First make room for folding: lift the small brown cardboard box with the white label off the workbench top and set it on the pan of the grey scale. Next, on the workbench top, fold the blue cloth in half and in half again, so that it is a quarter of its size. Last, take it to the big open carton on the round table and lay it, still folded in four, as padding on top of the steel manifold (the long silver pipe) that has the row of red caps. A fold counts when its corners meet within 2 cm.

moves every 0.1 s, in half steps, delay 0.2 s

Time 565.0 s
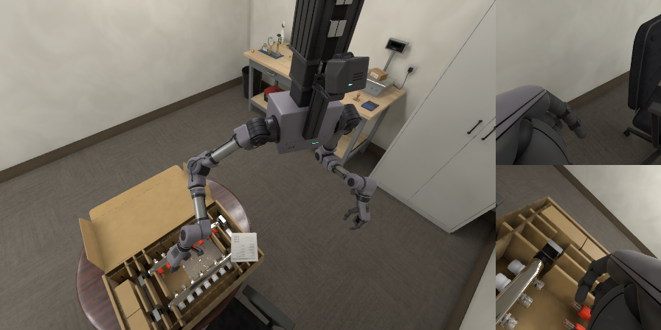C549 R425775337501599512423509436017t516524608i523569610m505544574r489540566l473537559e443703427 L636762380451586486464494593025t515481624i523426626m505456574r489460566l473462559e623740483

R500542500e500542500 L500542500e500542500
R500542500e500544500 L500542500e500542500
R500534500e494534498 L500534500e500542498
R500520500e490518498 L500522500e502536496
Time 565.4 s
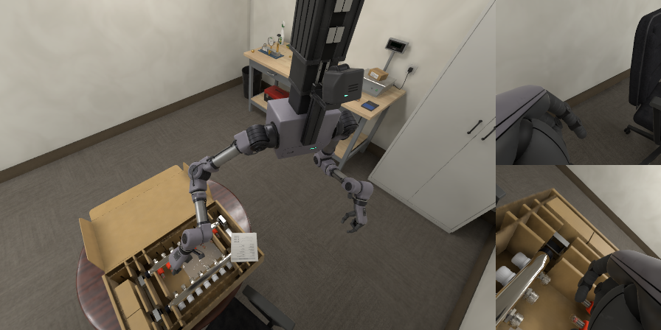C549 R425784336501599512423509436017t516524608i523569610m505544574r489540566l473537559e443712427 L636771380451586486464494593025t515481624i523426626m505456574r489460566l473462559e623749483

hold
hold
hold
hold
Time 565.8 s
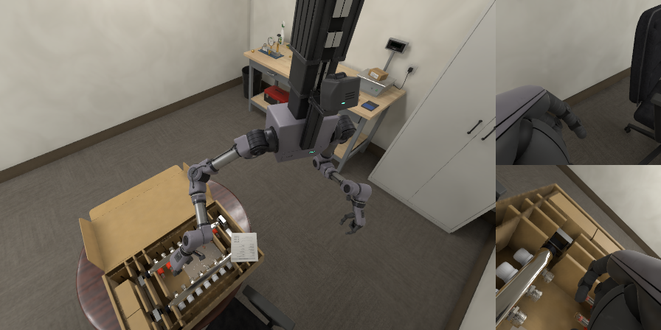C549 R425787336501599512423509436017t516524608i523569610m505544574r489540566l473537559e442716427 L636775380451586486464494593025t515481624i523426626m505456574r489460566l473462559e623755483

hold
R508500510504504506500
R516500518508510512500
R520502524512512514500
R518502522510510514500
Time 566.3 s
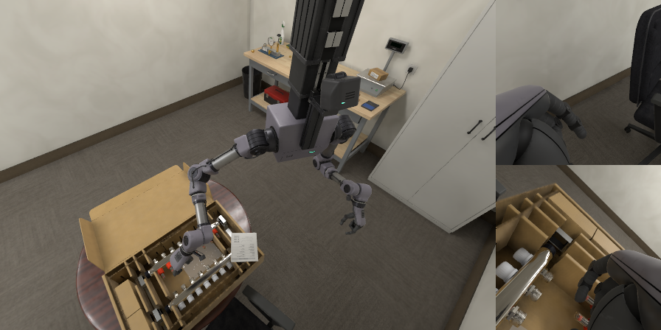C549 R425787337500599513423508437017t516524608i523569610m505544574r489540566l473537559e443717427 L636775380451586486464494593025t515481624i523426626m505456574r489460566l473462559e623755483

R512500514506506508500
R504500506504504504500
hold
hold
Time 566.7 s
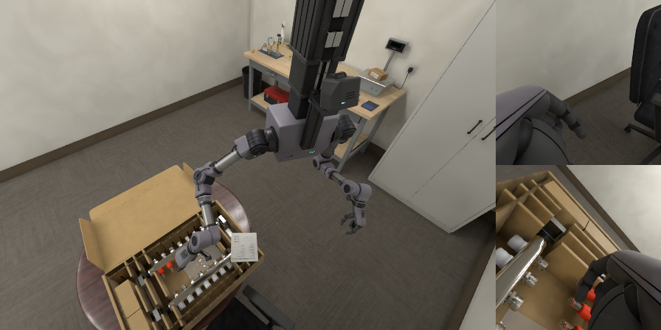C549 R429787341493598519418505443017t516524608i523569610m505544574r489540566l473537559e447724428 L636775380452586486464494593025t515481624i523426626m505456574r489460566l473462559e623755483

R500502500
R500510500e498508502 L500508500e500510500
R500524500e498522502 L500524500e500524500
R500540500e500538502 L500540500e500538500
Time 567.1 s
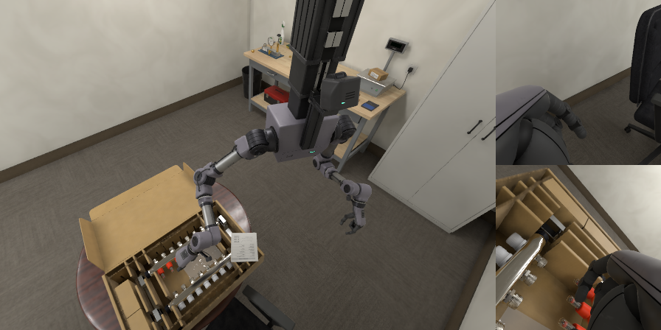C549 R429787342492598521417505444017t516524608i523569610m505544574r489540566l473537559e448725428 L636775380451586486464494593025t515481624i523426626m505456574r489460566l473462559e623755483

R500552500e506550500 L500552500e498544502
R500554500e506554500 L500556500e498544502
R500548500e504548502 L500550500e500542502
R500546500e502544502 L500546500e500542502
